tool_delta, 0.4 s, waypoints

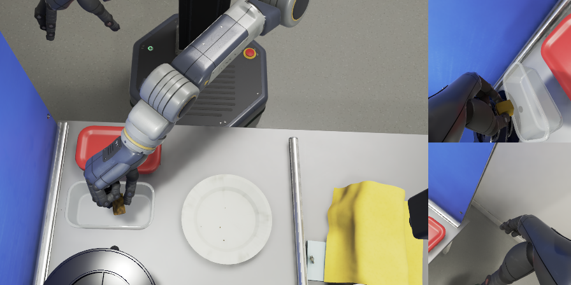R -189 688 498, 9 99 -7, -99 8 -13, 96, tips 15 -12 123, 21 106 124, 4 106 125, -13 107 122, -28 104 102. L -112 772 200, 11 85 -52, 98 0 20, 6, tips 16 -31 124, 16 -61 125, 6 -43 70, -10 -40 63, -21 -40 57. Camera 877, 7 92 38, 100 -8 0

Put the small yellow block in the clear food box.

R500500500500500500500 L511499526500500500496t500498499i501502499m500500500r500500500l500500500
